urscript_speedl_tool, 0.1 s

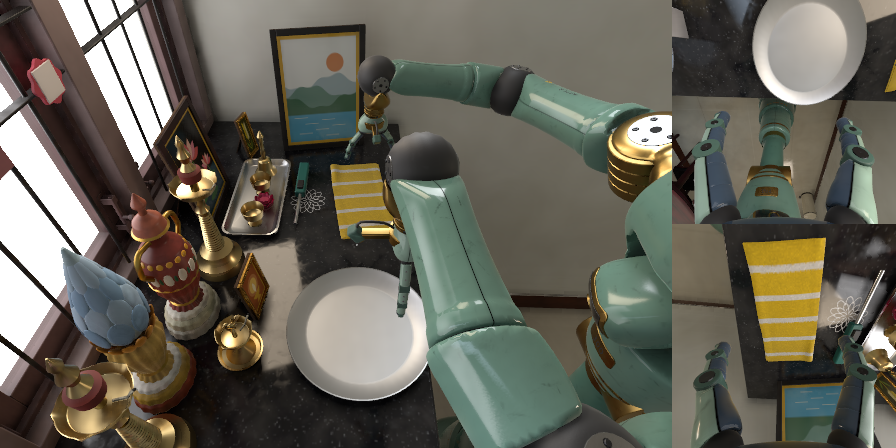R 67 479 664, -1 100 7, -99 0 -11, 83, tips 0 -49 96, 0 48 97. L 77 399 292, -1 100 1, 7 -1 100, 83, tips 0 48 97, 0 -48 97. Camera 644, -1 72 69, 100 1 0

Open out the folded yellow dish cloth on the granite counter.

speedl(in_tool([0.000, 0.000, 0.000, 0.00, 0.00, 0.00]), a=5) # right
rq_move(0) # right
set_thumb([0.000, 0.000, 0.000]) # right
set_index([0.000, -0.017, 0.000]) # right
speedl(in_tool([0.000, 0.071, 0.016, -0.18, 0.13, 0.61]), a=5) # left
rq_move(15) # left
set_thumb([0.000, 0.021, -0.018]) # left
set_index([0.000, -0.059, -0.026]) # left
